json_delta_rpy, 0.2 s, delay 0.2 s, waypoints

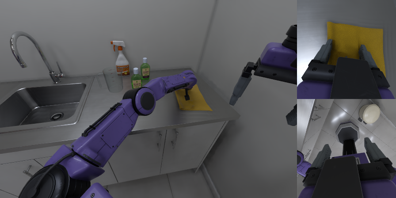R 421 -42 300, 0 0 -100, 0 -100 0, 94. L 818 260 21, 65 29 -70, 44 -89 4, 75. Camera 119 49 479, 64 45 -63, 58 -82 0

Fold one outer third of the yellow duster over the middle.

{"right": {"position": {"x": 0.5, "y": 0.2, "z": -0.1}}, "left": {"position": {"x": 2.6, "y": -3.4, "z": -2.1}, "rotation": {"roll": -0.3, "pitch": -0.2, "yaw": -0.4}}}
